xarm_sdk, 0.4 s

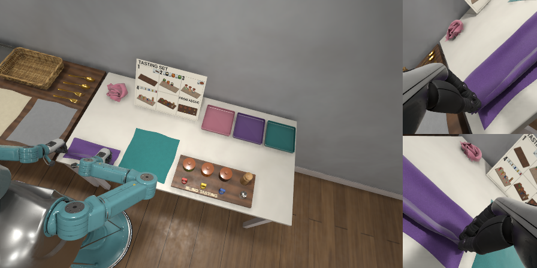R 380 -110 863, 0 0 -100, 100 -10 0, 0, tips 15 38 126, 21 50 126, 5 50 125. L 379 127 863, 0 0 -100, -100 10 0, 0, tips 13 -48 124, 22 -47 125, 4 -50 125. Base. Camera 36 -581 2051, 46 0 -89, 18 -98 10
right.set_servo_cartesian([379.5, -109.8, 863.2, -179.9, -0.1, 84.5])
right.set_gripper_position(0)
right.move_thumb(14.6, 38.2, 125.8)
right.move_index(20.8, 50.4, 125.7)
right.move_middle(5.2, 49.5, 125.3)
left.set_servo_cartesian([379.2, 126.8, 863.3, 179.8, 0.1, -95.5])
left.set_gripper_position(0)
left.move_thumb(12.8, -48.4, 123.9)
left.move_index(21.7, -47.3, 124.7)
left.move_middle(3.6, -50.2, 125.2)
base.move(0.0, 0.0, 0.0)

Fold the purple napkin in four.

right.set_servo_cartesian([379.7, -110.8, 868.3, -179.9, -0.1, 84.5])
right.move_thumb(17.8, 70.2, 111.8)
right.move_index(19.2, 31.3, 116.6)
right.move_middle(5.0, 40.1, 120.8)
left.set_servo_cartesian([381.7, 129.3, 867.9, 179.8, 0.1, -95.5])
left.set_gripper_position(3)
left.move_thumb(18.2, -74.1, 111.8)
left.move_index(18.6, -30.2, 115.9)
left.move_middle(4.7, -41.3, 120.5)
base.move(0.0, -0.2, 0.0)
